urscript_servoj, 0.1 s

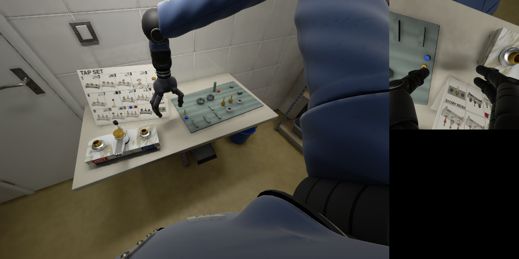R joints 118 25 -116 112 -66 21 66, 685 -46 122, -4 4 -100, -33 94 5, 104, tips 0 -68 177, 15 59 178, -15 58 178. Torso joints 579. Base. Camera 131 -26 590, 62 -18 -77, -28 -96 0
servoj([2.0627, 0.4310, -2.0247, 1.9554, -1.1548, 0.3624, 1.1596])
rq_move(80)
set_thumb([0.000, -0.068, 0.177])
set_index([0.015, 0.059, 0.178])
set_middle([-0.015, 0.058, 0.178])
set_torso([0.579])
set_base([0.000, 0.000, 0.0000])

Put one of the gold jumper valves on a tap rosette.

servoj([2.0196, 0.5101, -2.0489, 1.9122, -1.1573, 0.3208, 1.1605])
rq_move(110)
set_thumb([0.000, -0.059, 0.177])
set_index([0.015, 0.047, 0.178])
set_middle([-0.015, 0.046, 0.178])
set_torso([0.580])
set_base([0.000, 0.000, -0.0003])
